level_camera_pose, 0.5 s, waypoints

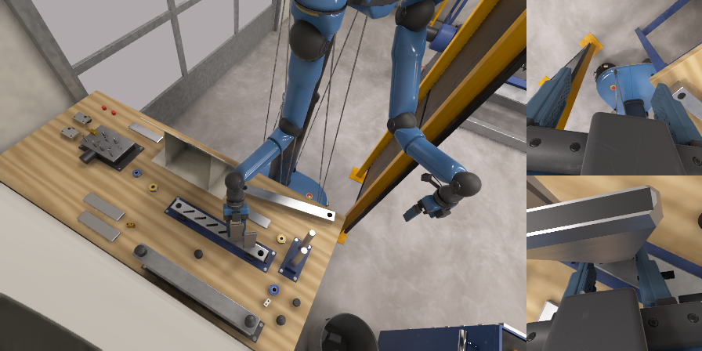R -20 991 360, 6 82 -57, -99 -1 -11, 47. L 652 817 384, 0 100 0, -98 0 -18, 94. Base. Camera 1884, 7 84 54, 100 -9 0
R495748340506582443401499489047 L663704346500600500402500482094 B500500500

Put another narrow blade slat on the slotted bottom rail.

R495749340506582443401499489034
